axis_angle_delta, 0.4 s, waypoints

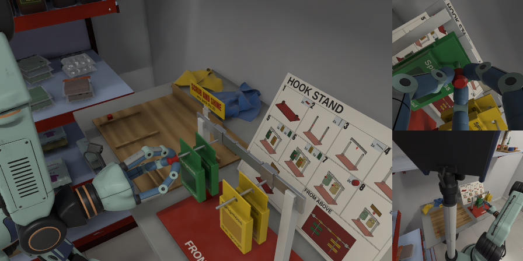R 439 22 227, 68 73 6, 62 -61 49, 13, tips 0 -12 146, 15 7 147, -10 10 146. Base. Camera 641 -471 672, -23 78 -58, 97 25 -4

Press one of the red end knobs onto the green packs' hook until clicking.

position: 0.5 0.5 -0.1; rotation: -0.95 -0.10 0.31 0.1; gripper: 0.0; thumb: 0.0 0.9 -0.5; index: -0.6 -0.3 -0.2; middle: 1.0 -1.0 -0.7
base: 0.0 0.0 0.0
